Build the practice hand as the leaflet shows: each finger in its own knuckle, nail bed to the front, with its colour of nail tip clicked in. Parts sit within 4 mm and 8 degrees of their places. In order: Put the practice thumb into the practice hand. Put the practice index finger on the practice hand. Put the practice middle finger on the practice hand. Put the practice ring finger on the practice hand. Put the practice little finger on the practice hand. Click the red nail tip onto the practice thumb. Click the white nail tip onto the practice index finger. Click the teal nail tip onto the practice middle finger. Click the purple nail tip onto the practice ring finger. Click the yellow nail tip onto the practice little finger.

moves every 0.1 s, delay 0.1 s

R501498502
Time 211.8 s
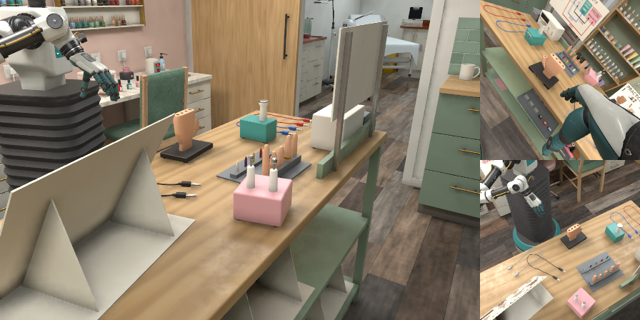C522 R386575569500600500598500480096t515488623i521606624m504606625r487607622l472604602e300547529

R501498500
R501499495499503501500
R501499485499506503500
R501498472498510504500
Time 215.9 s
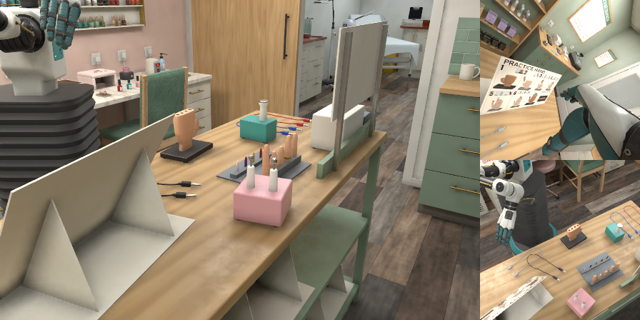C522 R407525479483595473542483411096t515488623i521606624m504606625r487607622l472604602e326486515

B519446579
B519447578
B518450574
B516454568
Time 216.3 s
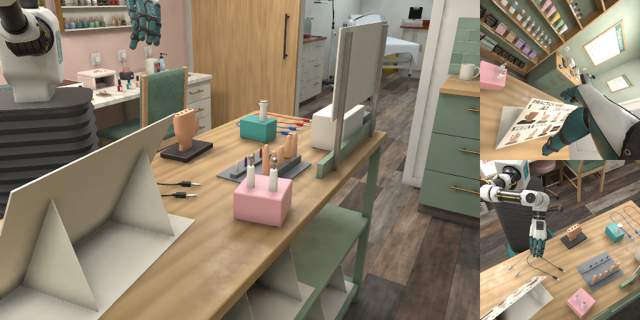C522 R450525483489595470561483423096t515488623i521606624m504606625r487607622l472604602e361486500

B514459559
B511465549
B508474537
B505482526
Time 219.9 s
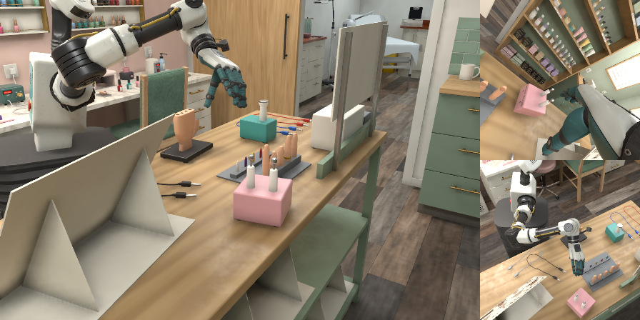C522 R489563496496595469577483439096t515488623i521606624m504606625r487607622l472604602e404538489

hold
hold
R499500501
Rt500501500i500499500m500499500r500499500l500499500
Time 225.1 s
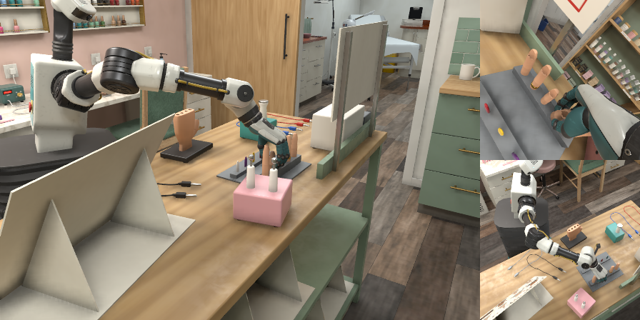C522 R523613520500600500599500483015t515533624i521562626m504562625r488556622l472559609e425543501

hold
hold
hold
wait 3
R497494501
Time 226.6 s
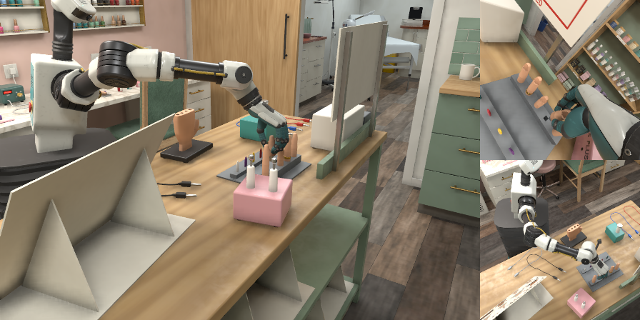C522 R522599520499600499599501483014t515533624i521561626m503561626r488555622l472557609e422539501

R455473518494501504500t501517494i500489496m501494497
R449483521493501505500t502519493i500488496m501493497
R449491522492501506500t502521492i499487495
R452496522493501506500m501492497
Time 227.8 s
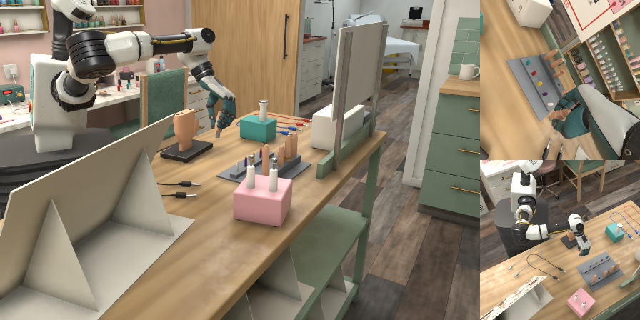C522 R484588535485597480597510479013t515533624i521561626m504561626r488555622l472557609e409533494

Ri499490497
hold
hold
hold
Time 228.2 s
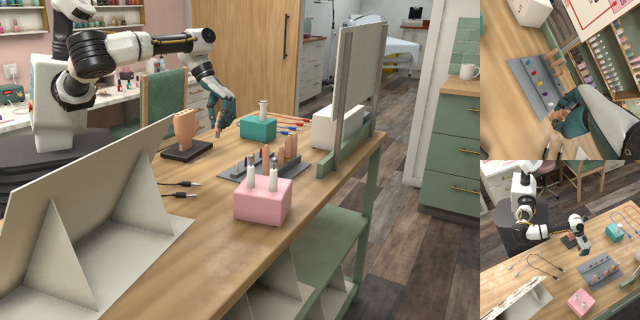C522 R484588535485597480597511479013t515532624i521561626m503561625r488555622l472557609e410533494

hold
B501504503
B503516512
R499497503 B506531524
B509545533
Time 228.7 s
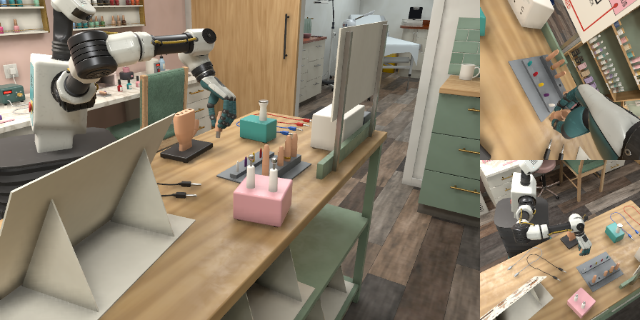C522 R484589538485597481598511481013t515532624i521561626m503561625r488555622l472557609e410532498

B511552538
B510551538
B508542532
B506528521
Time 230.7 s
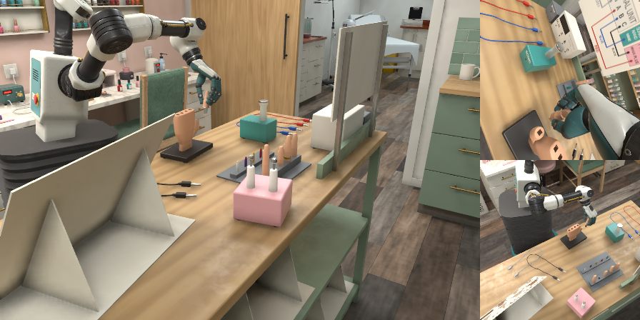C522 R469585591486595472599513493013t515532624i521561626m503561625r488555622l472557609e408522540

R484507502498500501500t501514495i499490496m501495498
R491506501
Rt501514496
hold
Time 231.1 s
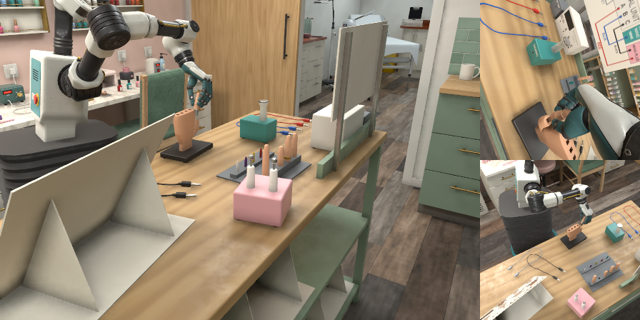C522 R462587592485594470599514493013t515533624i521561625m504561625r488555622l472557609e407521540

hold
R499499500499499501500
R499501498498499502500
R499503498498499502500
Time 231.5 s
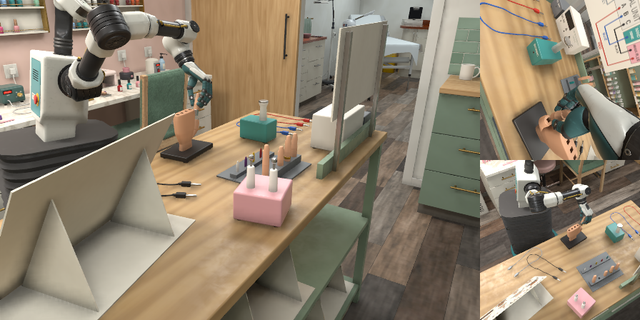C522 R462587592484594469599514493014t515532624i521561625m504561625r488555622l472557609e408520540

R499502499
R499502499
R498503499
R497504499
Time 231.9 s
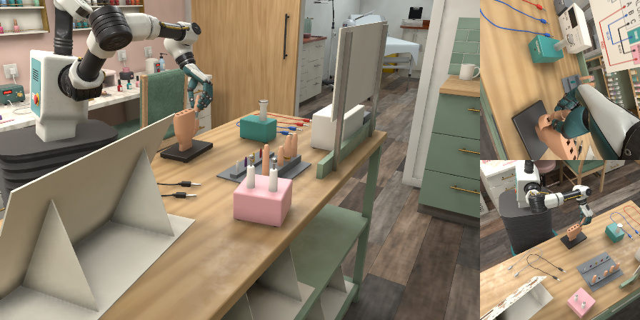C522 R462589591483593467598516494014t515532624i521561625m504561625r488555622l472557609e409521540

R496504499
R497504498
R498504498
R498504498
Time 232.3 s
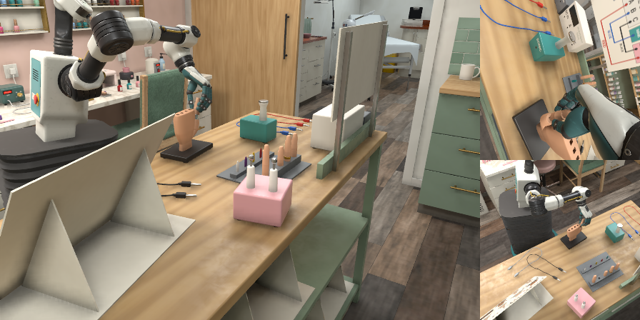C522 R462591590483593467598516494014t515532624i521561625m504561625r488555622l472557609e410524538

R498504498
R498504499
R498503499
R498502499
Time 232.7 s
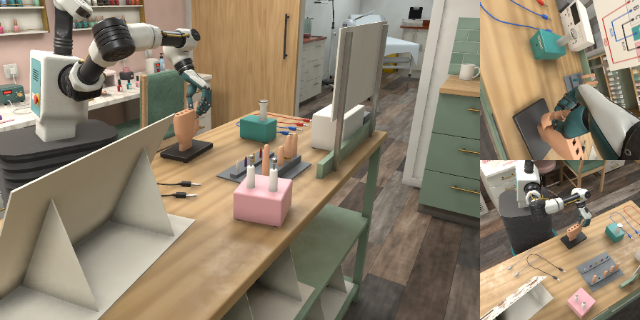C522 R462594589483593467598516494014t515532624i521561625m504561625r488555622l472557609e411528536

hold
hold
hold
Rt501508498i500495499m500497499
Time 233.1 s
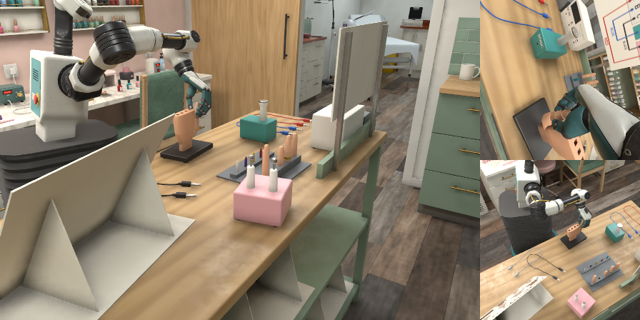C522 R461595589483593467598516494014t515532624i521561625m504561625r488555622l472557609e412530535

Rt501500500i500499500m500499500
Rt500498500i500502500m500502500r500502500l500502500
Rt500496500i500504500m500504500r500505500l500505500
Rt500491500i500510500m500510500r500511499l498514500
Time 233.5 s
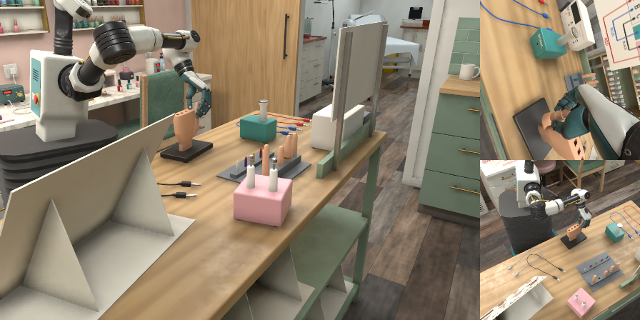C522 R461595589483593467598516494017t515530624i521562626m504562626r488556622l472558609e412530535

Rt500491500i500510500m500509500r500515500l500514500
Rt500494500i500506500
Rt500498500i500501500l501505500
hold
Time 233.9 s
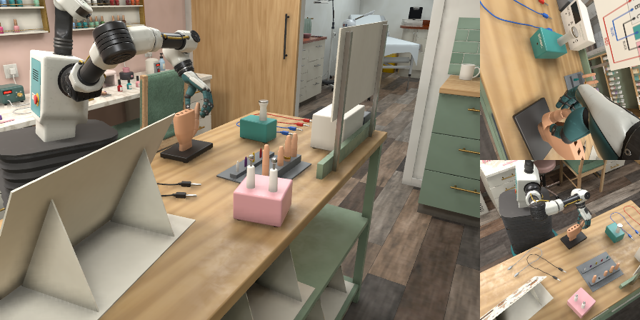C522 R461595589483593467598516494035t515522624i521572626m504572626r488571622l472572609e412530535

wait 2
Rt500501500
R499494502
R500485505
R501478507
R503475509
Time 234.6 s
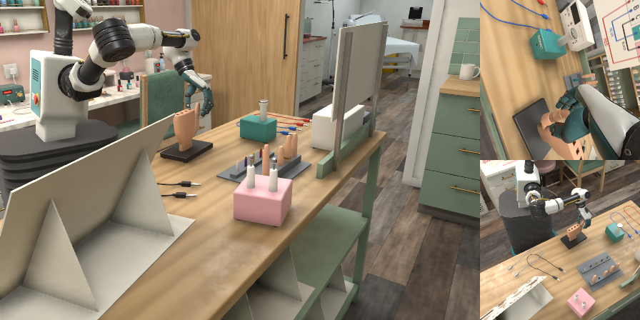C522 R462593589483593467598516494034t515522624i521571626m504572626r488572622l472574609e410527537

R504476509
R506475508501500499500
R516479505503501498500
R532484501505503497500
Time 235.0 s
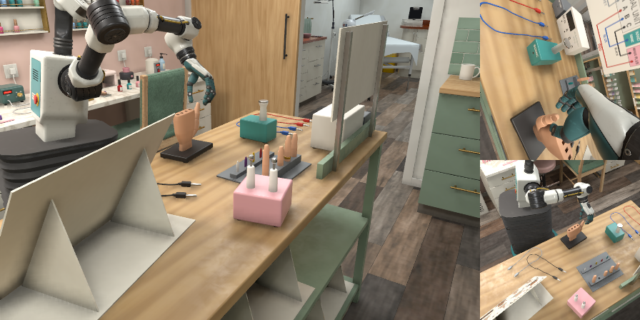C522 R464583593483593467599516494034t515522624i521571626m504572626r488572622l472574609e406516544

R544492496507505496500
R550497492508505495500
R547500490508505494500
R540500491507504495500
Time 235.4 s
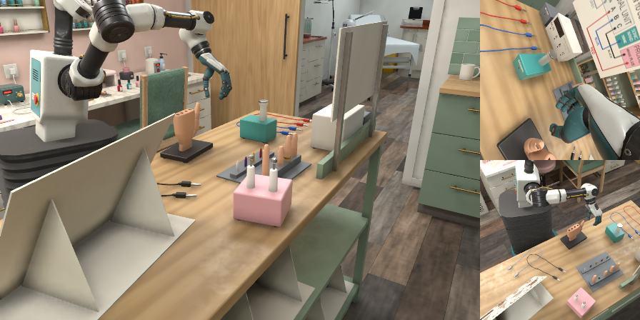C522 R480580592486596477599512489034t515523624i521571626m504572626r488572622l472574609e410517547

R534499493506503495500
R527499495505503496500
R518500496503502497500
R508499498
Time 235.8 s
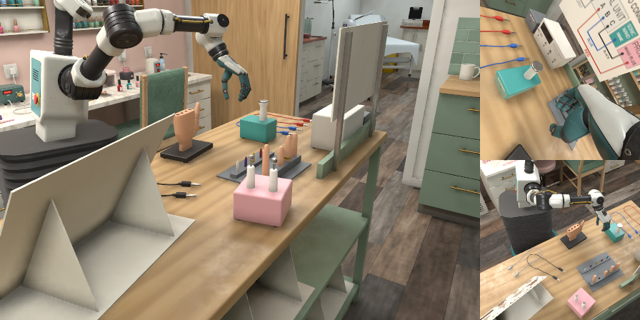C522 R496580589490599486599507485034t515523624i521571626m504572626r488572622l472574609e415520548

hold
hold
hold
B500499499
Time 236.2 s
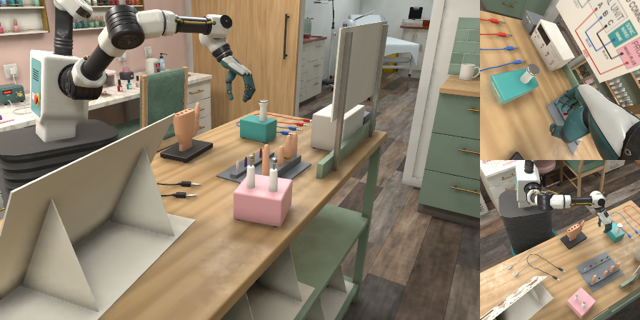C522 R498581589491599487599506485034t515523624i521571626m504572626r488572622l472574609e416521549

B499494489
B498485472
B496478458
B495475454
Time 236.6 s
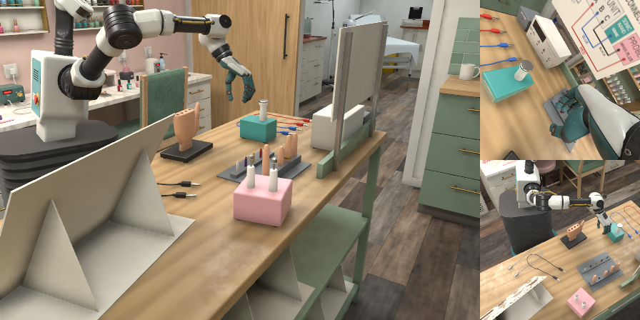C522 R498580581491599486598506481034t515523624i521571626m504572626r488572622l472574609e415521543

B496479462
B498488478
hold
hold
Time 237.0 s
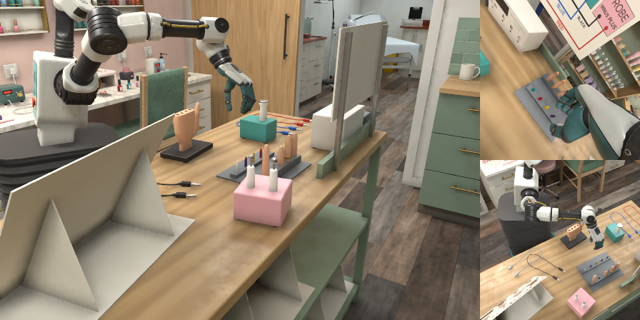C522 R497581553490599489595507471034t515523624i521571626m504572626r488572622l472574609e410521526

hold
hold
hold
hold
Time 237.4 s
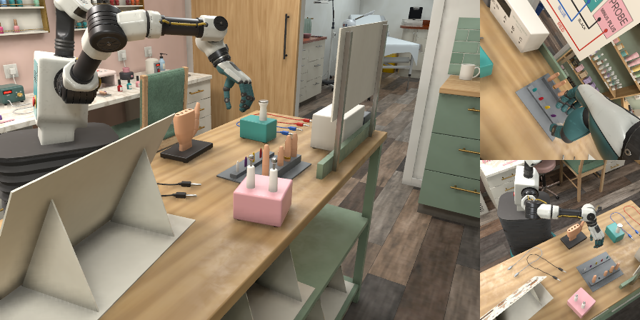C522 R497580555490599488595506471034t515523624i521571626m504572626r488572622l472574609e410521527

hold
hold
hold
hold
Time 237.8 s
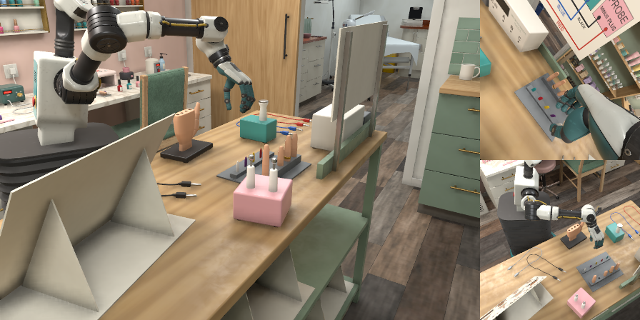C522 R497581555490599488595506471034t515523624i521571626m504572626r488572622l472574609e410521526

R509498498501501499500t500498500i500502500m500502500r500502500l500502500
R521498497502501498500
R534499496502502498500m500501500
R542501496503502497500
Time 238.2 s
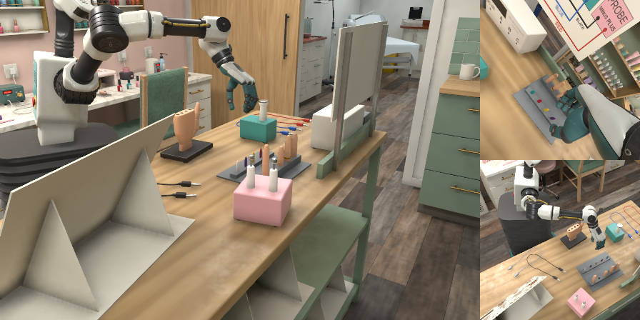C522 R501580554491599490595506470037t515521624i521573626m504573626r488573622l472575609e412521529

R548503493503502496500
R551505489504503496500
R551508489504503496500
R548511491504503495500
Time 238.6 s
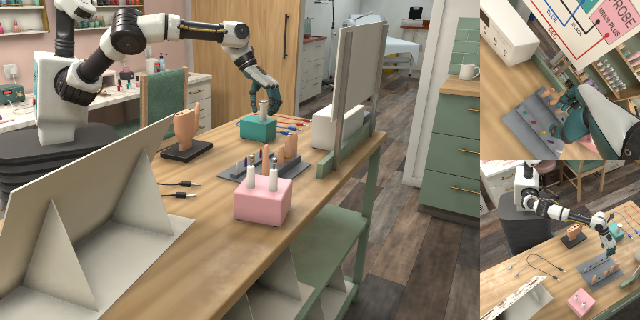C522 R521582551494600494594504467038t515521624i521573626m504573626r488574622l472576609e424524539

R541514493503502495500
R533515493502502496500
R523516495502501497500
R514515498501501498500
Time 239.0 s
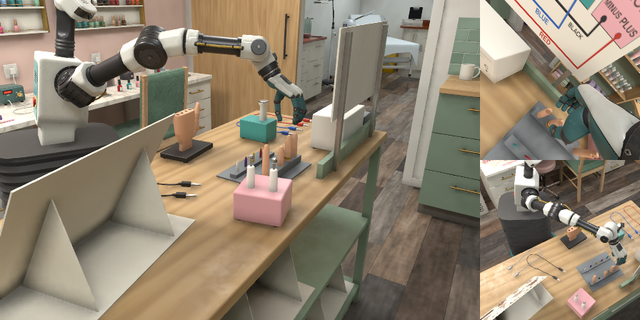C522 R539589548498600499593501464038t515521624i521573626m504573626r488574622l472576609e436536549

R505509499
hold
hold
hold
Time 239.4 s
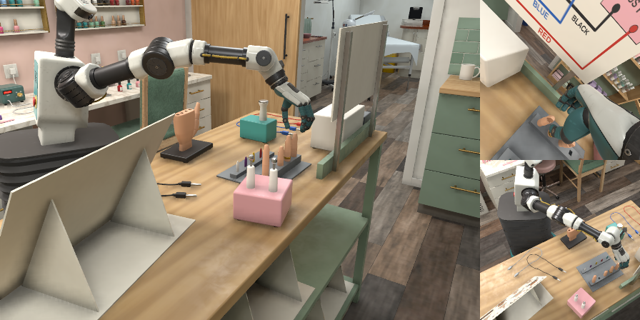C522 R543593547499600499593501463038t515521624i521573626m504573626r488574622l472576609e440542552

hold
hold
hold
R496498501
hold
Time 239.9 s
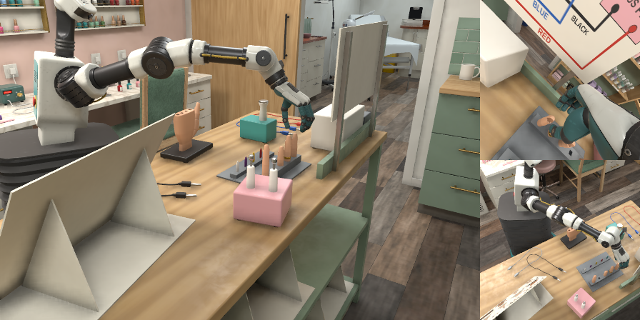C522 R543593547500600499593500463038t515521624i521573626m504573626r488574622l472576609e440542551

hold
hold
R497507502
R497516505501500499500
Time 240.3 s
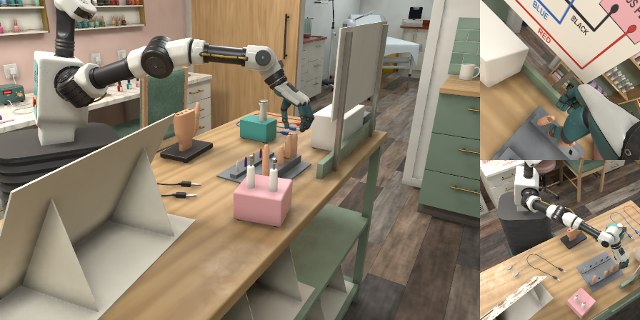C522 R543593548500600500593500463038t515521624i521573626m504573626r488574622l472576609e439541551

R496522505
R497522503
R497519501
R497515500
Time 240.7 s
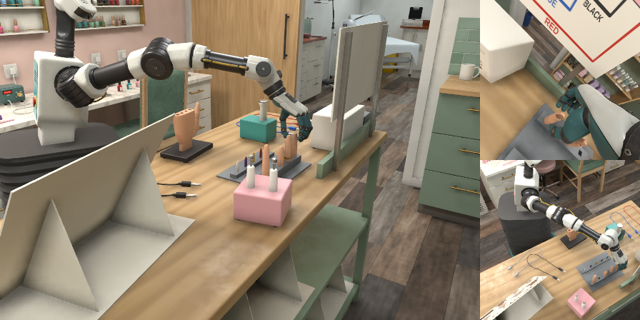C522 R542603549500600500593500463038t515521624i521573626m504573626r488574622l472576609e439542550

R497507500
hold
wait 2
R498498501
Rt500506500i500494500m500494500r500494500l500495500
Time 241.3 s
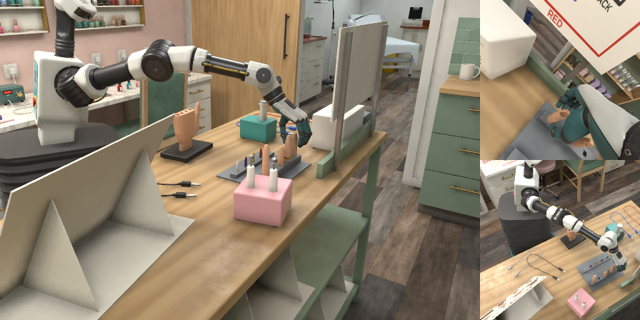C522 R542606549500600501593500463038t515521624i521573626m504573626r488574622l472576609e440544550

hold
Ri500494500m500494500r500494500l501495500
Rt500504500i500494500m500494500r500494500l501495500
Rt500504500i500494500m500494500r500494500l500495500
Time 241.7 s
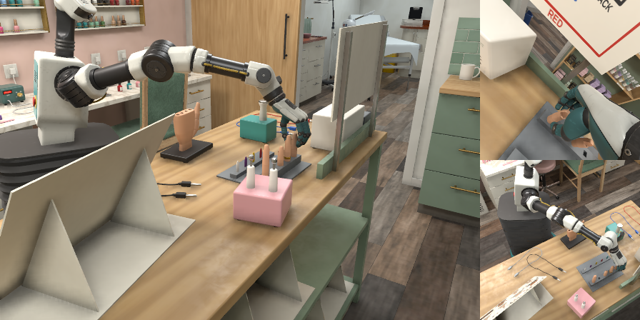C522 R542606549500600501593500463026t515526624i521567626m504567626r488567622l472570609e440544550

Rt500504500i500494500m500494500r500494500l500495500
Rt500504500i500493500m500494500r500494500l500495500
Rt500504500i500493500m500494500r500494500l500494500
Rt500505500i500493500m500499500r500494500l500494500
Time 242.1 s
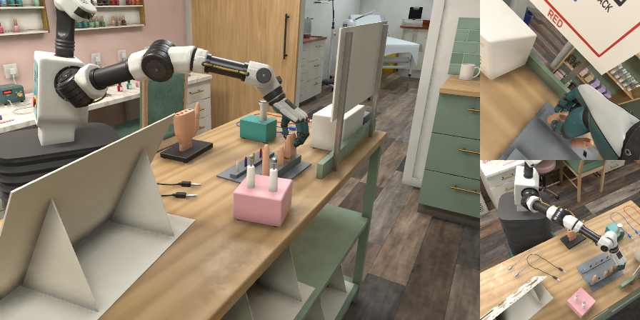C522 R542606549500600501593500463014t515530625i521559626m504560626r488559622l472564609e440544550

Rt500500499i500493500m500500499r500494500l500494500
Rt500507498i500496498m500496498r500494500l500492500
Rt501515495i499493496m501493497
Rt502519494i499493496m501493497
